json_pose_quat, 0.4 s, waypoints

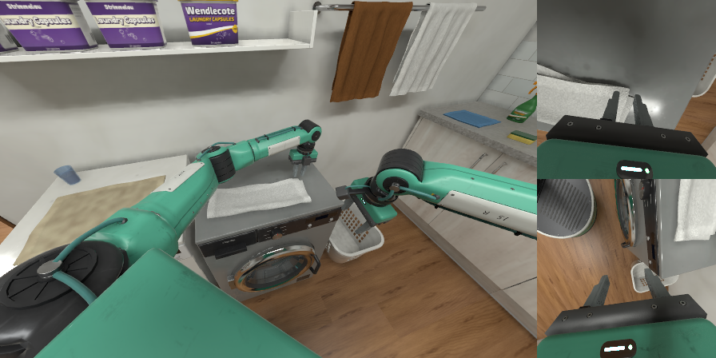R 515 -31 993, 12 14 -98, 70 69 18, 65. L 744 211 892, -7 6 -100, 69 -72 -9, 26. Head 28 42. Camera 130 39 1425, 65 35 -67, 47 -88 0
{"right": {"position": [0.515, -0.031, 0.993], "rotation": [0.032, 0.383, 0.919, 0.087], "gripper": 0.065}, "left": {"position": [0.744, 0.211, 0.892], "rotation": [0.042, -0.927, -0.372, 0.020], "gripper": 0.026}, "head": [0.489, 0.734]}

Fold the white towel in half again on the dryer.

{"left": {"position": [0.744, 0.217, 0.862], "rotation": [0.037, -0.926, -0.375, 0.020], "gripper": 0.027}, "head": [0.479, 0.745]}
